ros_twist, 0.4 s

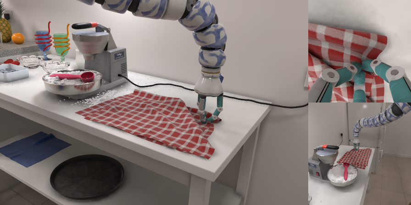R 686 -563 18, 1 0 -100, -50 -87 -1, 2, tips 0 -5 148, 11 7 148, -7 4 148. Camera -137 -893 406, 78 51 -36, 56 -83 3

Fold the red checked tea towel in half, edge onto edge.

twist: {linear: {x: 0.001, y: 0.000, z: -0.001}, angular: {x: -0.01, y: 0.02, z: 0.00}}
gripper: {position: 0.028}
thumb: {thumb_x: 0.000, thumb_y: 0.058, thumb_z: -0.045}
index: {index_x: -0.073, index_y: -0.044, index_z: -0.064}
middle: {middle_x: 0.069, middle_y: -0.041, middle_z: -0.070}
